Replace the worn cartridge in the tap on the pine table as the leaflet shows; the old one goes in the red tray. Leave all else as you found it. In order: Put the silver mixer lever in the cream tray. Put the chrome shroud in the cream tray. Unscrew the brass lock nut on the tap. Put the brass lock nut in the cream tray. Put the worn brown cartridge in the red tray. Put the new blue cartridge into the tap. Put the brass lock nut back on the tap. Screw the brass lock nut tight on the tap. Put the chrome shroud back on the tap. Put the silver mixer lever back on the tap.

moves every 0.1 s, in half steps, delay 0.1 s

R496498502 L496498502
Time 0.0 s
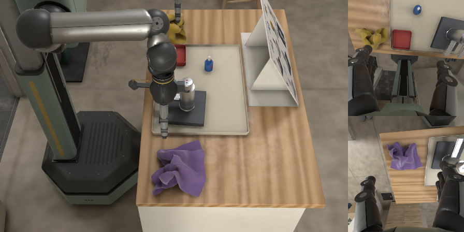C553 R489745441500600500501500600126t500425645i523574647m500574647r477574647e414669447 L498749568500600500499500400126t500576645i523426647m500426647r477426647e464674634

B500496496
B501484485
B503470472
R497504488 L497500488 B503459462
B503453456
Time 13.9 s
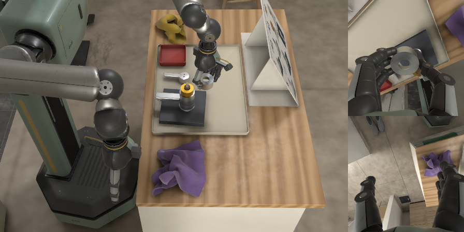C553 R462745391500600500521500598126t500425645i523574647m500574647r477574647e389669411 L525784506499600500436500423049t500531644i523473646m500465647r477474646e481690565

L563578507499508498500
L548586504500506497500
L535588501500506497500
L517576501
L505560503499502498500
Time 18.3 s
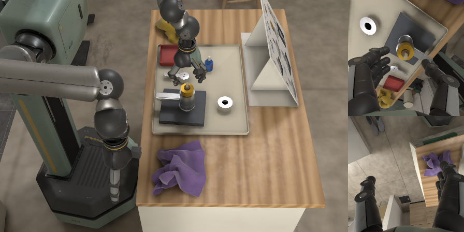C553 R462745391500600500521500598126t500425645i523574647m500574647r477574647e389669411 L506779504500600500408500461065t500542645i523460646m500459646r477459647e476678571

L498498501500500500500
L500502503500500500500
L498512504500506500500
L497522505500512500500
L495528504500516500500
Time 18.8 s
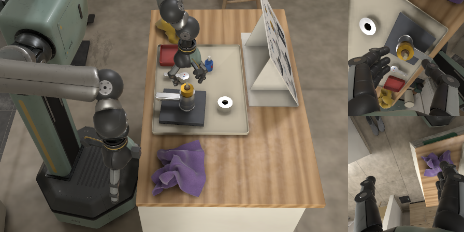C553 R461745391500600500521500598126t500425645i523574647m500574647r477574647e389669411 L506779504500600500407500463065t500542645i523460646m500459646r477459647e476679570

L496530501500516500500
L497534503500510500500
L501538504t500498500i500502500m500502500r500502499
L501534504t500495500i500505500m500505500r500505499
L500524503t500491500i500509500m500509500r500508499
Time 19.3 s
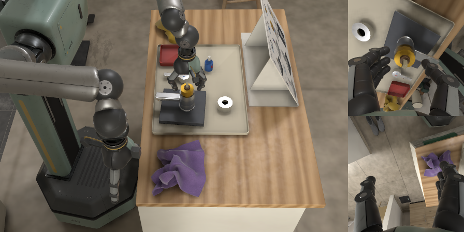C553 R461745391500600500521500598126t500425645i523574647m500574647r477574647e389669411 L506789505500600500404500474065t500542645i523460646m500459646r477459647e478683569

L497510503t500489500i500511500m500511500r500510500
Lt500488500i500512500m500512500r500512500
Lt500488500i500512500m500511500r500511500
Lt500488500i500512500m500499500r500511500
Lt500501500i500510500r500511500
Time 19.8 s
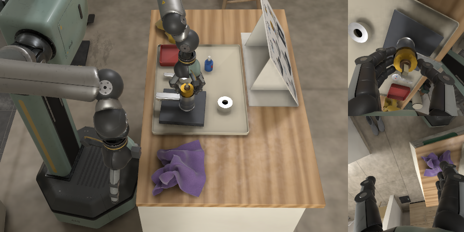C553 R461745391500600500521500598126t500425645i523574647m500574647r477574647e389669411 L506792505500600500404500473044t500530645i523474646m500469647r477472646e479685568

Lt500495498i500500499m500505499r500499500
Lt500485495i500505498m500513498r500502499
Lt500474490i500509496m500517496r500506497
L497498503499492498500t500473489i500511496m500517496r500509496
L498498501499450498500t500473490i500512496m500519496r500510497
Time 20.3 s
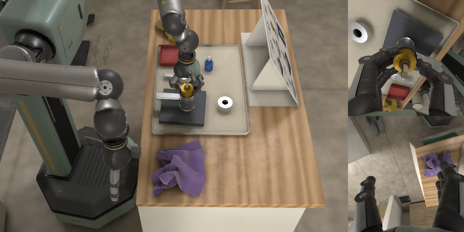C553 R461745391500600500521500598126t500425645i523574647m500574647r477574647e389669411 L506792505500600500404500473042t500528645i523478646m500469647r477478646e479685568

L498496501500406500500
L498496501500388500500
L498498501500382500500m500520495
L498498501498382501500
L498496501498382501500
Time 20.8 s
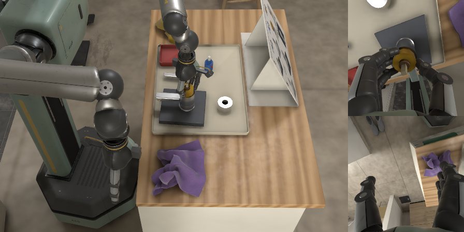C553 R462745391500600500521500598126t500425645i523574647m500574647r477574647e389669411 L506792504501600501452501412041t500527644i523478646m500468647r477479645e483691571

L497496503500382500500
L496496501500382500500
L497496503500382500500e503512497
L496496501500384500500
L496496501499382498500e500502497
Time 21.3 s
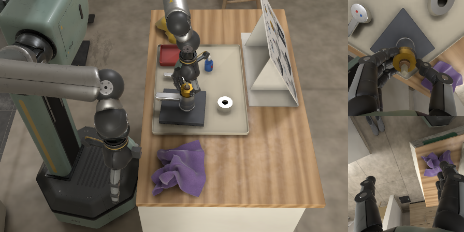C553 R462746391500600500521500598126t500425645i523574647m500574647r477574647e389669411 L507792504500600501567501426041t500527644i523478646m500468647r477479645e487698573

L496496501499382498500e499498496
L496496501500384500500e499498496
L496496501498382501500i500512496r500507498e498496494
L496496501499384498500e500502497
L496496501499386498500e500502497
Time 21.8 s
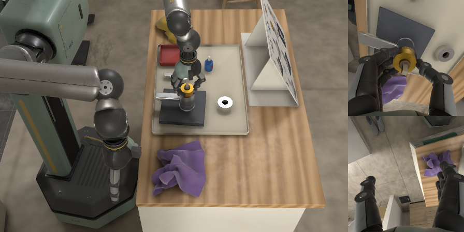C553 R462745391500600500521500598126t500425645i523574647m500574647r477574647e389669411 L507792505499600500596500528041t500527644i523478646m500468647r477479645e487698573

L497496500500390500500e500504497
L497496500500388500500e498498494
L496496498499388498500
L496496498499388498500t500476491i500511497m500518496r500506498e500500497
L497496500500386500500t500489497i500505499m500508499r500503499e499500496
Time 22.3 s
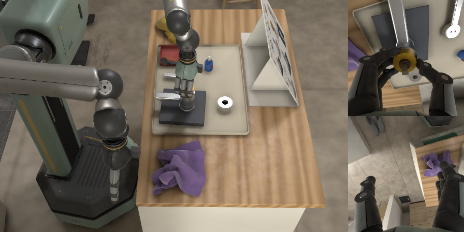C553 R461745391500600500521500598126t500425645i523574647m500574647r477574647e389669411 L507792505500600500522500598041t500527645i523478646m500469647r477480645e487699574

L497496497500390500500t500500499i500499500m500499500r500499500e496496493
L497496497499388498500t500501500
L497498500499386498500i500499500m500499500
L498498501500444500500t500499500i500498500m500499500r500498500
L498498501500538500500t500500499i500497500m500498500r500497500
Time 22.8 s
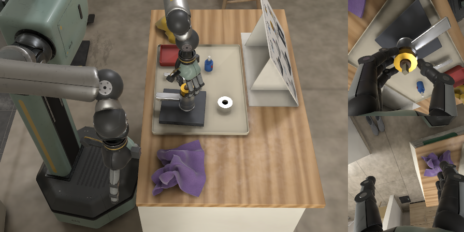C553 R461745391500600500521500598126t500425645i523574647m500574647r477574647e389669411 L506792505500600500429500570046t500531645i523477646m500467647r477478645e488701574

L497498500500600500500t500504500i500493500m500494500r500493500
L498498501500616500500t500508500i500488500m500491500r500487501e488474489
L500500503500618500500t500511500i500488500m500492500r500487501
L501498502500618500500t500508500r500490501
L500498500500620500500t500503500i500495500m500499500e486472486
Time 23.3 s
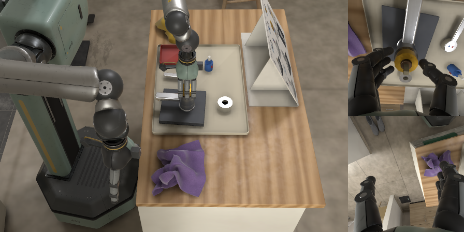C553 R461745391500600500521500598126t500425645i523574647m500574647r477574647e389669411 L506792505500600500513500599062t500539645i523466646m500459647r477466646e486697573

L498500501500618500500m500501500
L498498501500618500500m500502500e481470484
L498498501498620501500m500503500r500499500
L498498501498616501500
L498498501500618500500e479472478
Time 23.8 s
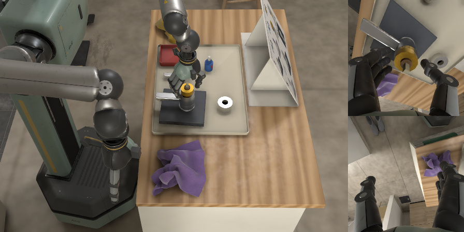C553 R461745391500600500521500598126t500425645i523574647m500574647r477574647e389669411 L506792504499600500595501531062t500540645i523463646m500460647r477462647e482689570

L498498501499618498500
L496498501499618498500
L495498504500618500500e475472477
L497498503500618500500
L497498503500616500500
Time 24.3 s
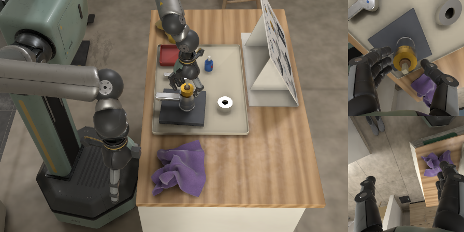C553 R461745391500600500521500598126t500425645i523574647m500574647r477574647e389669411 L506792504500600501577500436061t500540645i523462646m500461647r477462647e475681565

L495498504500614500500
L495498504498612501500e489492491
L497498503498610501500e496500495
L498498504500610500500e496500495
L498498504500614500500e499500496
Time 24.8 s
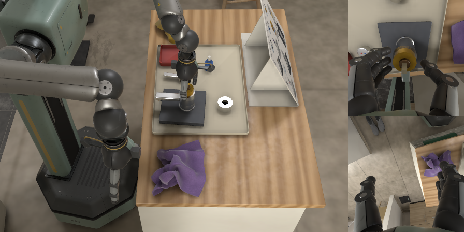C553 R461745391500600500521500598126t500425645i523574647m500574647r477574647e389669411 L506792504500600500470500405061t500540645i523462646m500461647r477462647e471676561

L498498504500612500500t500497500i500502500m500503500r500503500e502502499
L498498504500612500500t500494500i500506500m500506500r500506500
L497498505500598500500t500490500i500509500m500509500r500510500e488494489
L495498504500554500500t500488500i500511500m500511500r500511500
L498498504498518501500t500494500i500503501m500504500r500503500
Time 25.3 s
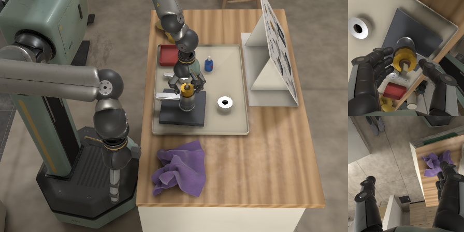C553 R461745391500600500521500598126t500425645i523574647m500574647r477574647e389669411 L506792505500600501404501471050t500534645i523468646m500466647r477469647e469675560

L498498501t500495499i500501500m500503499r500501500
Lt500488496i500503499m500508498r500503499
Lt500478492i500509497m500514496r500510497
Li500509497
Lt500477491i500512497m500521495r500512497
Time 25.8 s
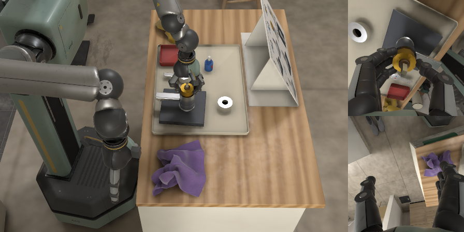C553 R461745391500600500521500598126t500425645i523574647m500574647r477574647e389669411 L505792505500600500404500474042t500527644i523475645m500467647r477477645e469675560

Lt500477492m500523495
hold
L500496500i500510498r500507499
hold
L498496501499498498500
L499498498499464498500e526522518
L499498498500416500500t500477492i500509498m500521495r500505498e556552541
L499498498500390500500
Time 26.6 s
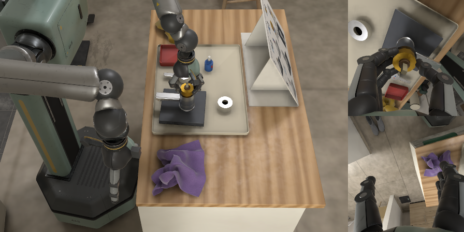C553 R461745391500600500521500598126t500425645i523574647m500574647r477574647e389669411 L505792505501600500407501463042t500527644i523477645m500467647r477479645e471676562

L500498500500384500500t500479492m500521495
L500498500500380500500t500479493i500508498
L500498500500380500500
L498498501500382500500
L498498501500382500500t500480493m500520496
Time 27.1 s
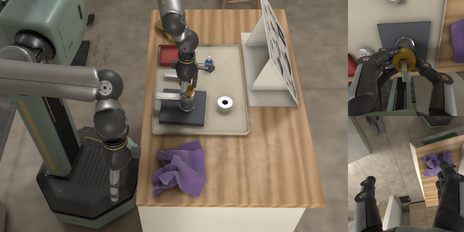C553 R461745391500600500521500598126t500425645i523574647m500574647r477574647e389669411 L506792504500600501478501402042t500527644i523477646m500467647r477479645e481687569

L498498501500384500500
L497498503500386500500e514528504
L496498501500386500500
L496498501500382500500e511524504
L494498502499382498500
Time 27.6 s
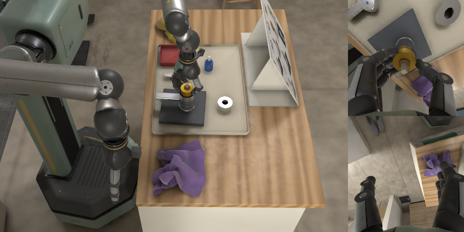C553 R462745391500600500521500598126t500425645i523574647m500574647r477574647e389669411 L507792504500600501583501444042t500527644i523477646m500467647r477480645e485695571

L494500502499388498500e507516502
L494498502498386501500e503508500
L494498502498384501500r500503499e499500496
L496498501500384500500e500504497
L494498500500388500500e500504494
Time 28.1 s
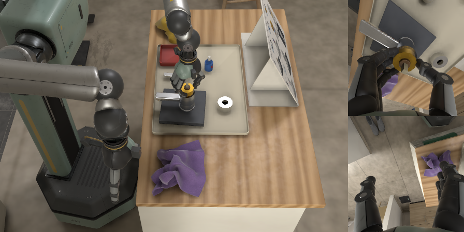C553 R462745391500600500521500598126t500425645i523574647m500574647r477574647e389669411 L507792505500600500592500540042t500527644i523477646m500468647r477480645e487698573

L494498500500388500500e500502497
L494498500499388498500e502504499
L494498500499388498500t500487497i500504499m500511498r500502500e500500500
L494498500500388500500t500498500i500501500m500502500r500501500e499500496
L496498498500388500500t500501500i500499500m500499500r500499500e499500496
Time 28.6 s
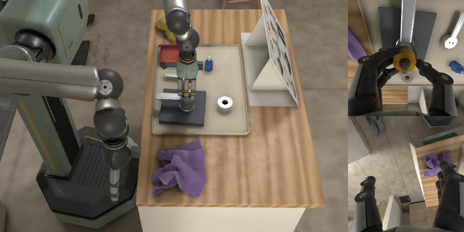C553 R461745391500600500521500598126t500425645i523574647m500574647r477574647e389669411 L507792505500600500499500600042t500528644i523477646m500468647r477480645e487698574

L495498497500386500500
L496498498499414498500t500500499i500498500m500499500r500498500
L497500500497500500500i500498500m500498500r500498500
L498500501498580501500t500502499i500495500m500496500r500495500
L498498501500614500500t500506500i500489501m500493500r500488501
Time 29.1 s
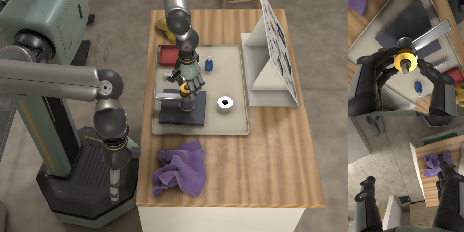C553 R461745391500600500521500598126t500425645i523574647m500574647r477574647e389669411 L506792505500600500434500575047t500531645i523476646m500467647r477478645e488700574

L500498500500620500500t500510500i500488500m500492499r500485501
L500498500500620500500t500510500i500490500m500495499r500488501e484470485
L500500503500618500500t500505500m500499499
L500498503499616498500t500501500m500502500
L498498501499620498500e481470484
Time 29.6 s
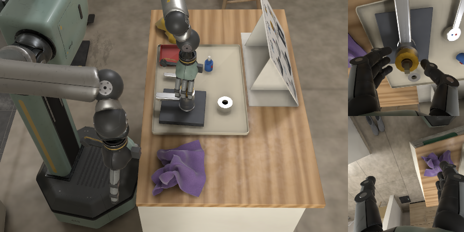C553 R461745391500600500521500598126t500425645i523574647m500574647r477574647e389669411 L507792504499600500526500596063t500540644i523464646m500459647r477464646e484693572

L497498500500620500500m500502500
L497498500500618500500
L497498500500618500500
L498498501500618500500e476470478
L498498501500620500500
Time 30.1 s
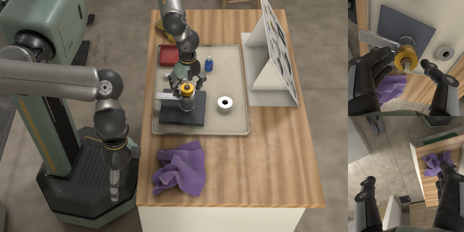C553 R461745391500600500521500598126t500425645i523574647m500574647r477574647e389669411 L506792504500600500600500508061t500540644i523462646m500461646r477462646e480686568

L497498503500616500500
L496498501500616500500
L497496503498618501500e472476476
L495498504498616501500
L495498504499614498500e489492491
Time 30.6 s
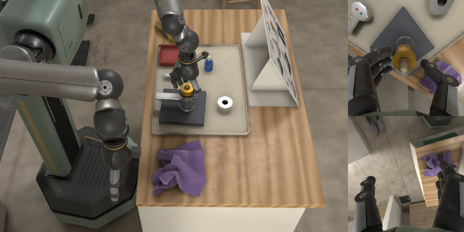C553 R461745391500600500521500598126t500425645i523574647m500574647r477574647e389669411 L506791504500600501550501414061t500540644i523462646m500462646r477462646e472678562

L497498503499610498500e499500496
L498498504500610500500e499500496
L498498504500612500500e500502497
L497498505500612500500t500499500i500501500m500501500r500501500e503504500
L497498505500612500500t500495500i500505500m500505500r500505500e500502497
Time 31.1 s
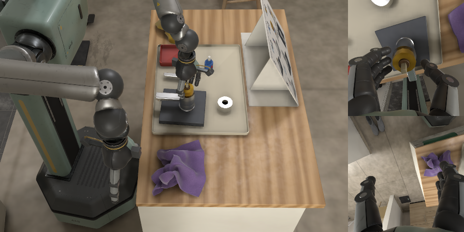C553 R461745391500600500521500598126t500425645i523574647m500574647r477574647e389669411 L506791504500600500448500414061t500540644i523462646m500462646r477462646e470676561

L498498504500610500500t500492500i500508500m500508500r500508500e499500496
L498498504500576500500t500489500i500511500m500511500r500511500
L498500504500530500500t500489500i500511500m500512500r500511500
L497500503t500499500i500499500m500501500r500499500
Lt500494499i500500499m500503499r500500499
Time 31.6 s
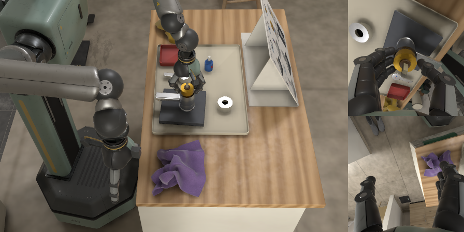C553 R461745391500600500521500598126t500425645i523574647m500574647r477574647e389669411 L506791505501600500403501474045t500531645i523472646m500468647r477472646e469675561

L497500503500496500500t500485495i500503498m500509497r500504498
L497500500500458500500t500477492i500510498m500514497r500510498e532530522
L499498498500412500500r500509498e560558543
L501498502498386501500t500478492i500511498m500522495r500511497
L501498502498380501500m500524495r500512497
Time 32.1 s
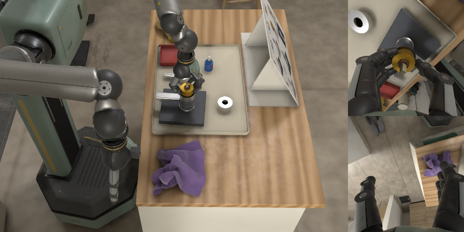C553 R461745391500600500521500598126t500425645i523574647m500574647r477574647e389669411 L505792504501600500416501445042t500526643i523476645m500466647r477476645e476681566

L498498501500380500500t500478492r500510498
L498498501500382500500
L496498501500382500500m500522495
L496498501500382500500
L496498501500386500500e513528502
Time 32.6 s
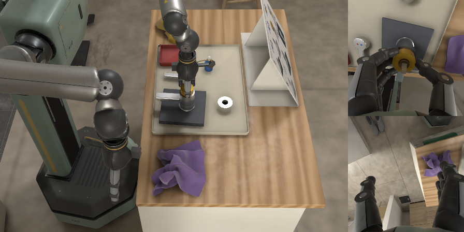C553 R462745391500600500521500598126t500425645i523574647m500574647r477574647e389669411 L506791504500600501514501401042t500526644i523477645m500467647r477478645e483690570

L494498502498386501500
L493498501497386500500e511524504
L494498500500384500500
L494498500500384500500e505514496
L494498500500382500500e503510497
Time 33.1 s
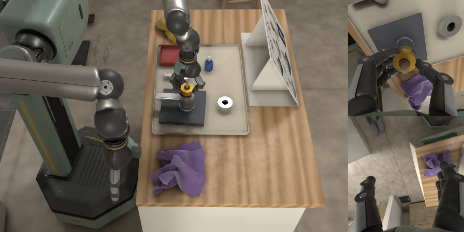C553 R462745391500600500521500598126t500425645i523574647m500574647r477574647e389669411 L507791504500600500590500457042t500527644i523478645m500468647r477479645e486697572

L494498500499384498500e502504499
L494498500497382500500e502504499
L494498500497384500500m500520495r500506498e500502497
L493498498500388500500e499500496
L495498497500386500500e498498494
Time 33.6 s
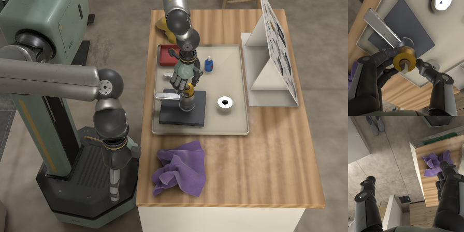C553 R461745391500600500521500598126t500425645i523574647m500574647r477574647e389669411 L507791505500600500572500570042t500527644i523478645m500468647r477479645e487698573

L495498497500388500500e500502497
L496498498499390498500t500488497i500504499m500510498r500503499e502504499
L496498498499386498500t500499500i500499500m500500501r500500501e502504499
L495498497499386498500t500501500m500499500r500499500
L496498498498384501500i500499500m500499500r500499500
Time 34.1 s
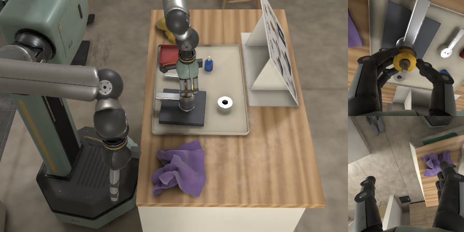C553 R461745391500600500521500598126t500425645i523574647m500574647r477574647e389669411 L506791505500600500474500597043t500529644i523478645m500468647r477479645e487698573

L497500500498430501500i500499500m500499500r500499500
L498500501500520500500t500500499i500498500m500499500r500499500
L498498501499590498500t500504500i500494501m500495500r500495500
L500498500499614498500t500509500i500488501m500492500r500485500
L501498502500620500500t500511500i500487501r500482500e487472488
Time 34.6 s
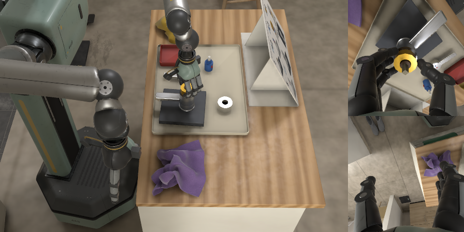C553 R461745391500600500521500598126t500425645i523574647m500574647r477574647e389669411 L506791505500600500454500589049t500532644i523476645m500466647r477476646e488700574

L501498502500618500500t500508501m500496500r500489501
L501498502500618500500t500503500m500500499
L500498500500616500500i500497500e484472485
L497498500500620500500t500499500m500502500r500501500
L497498500500618500500
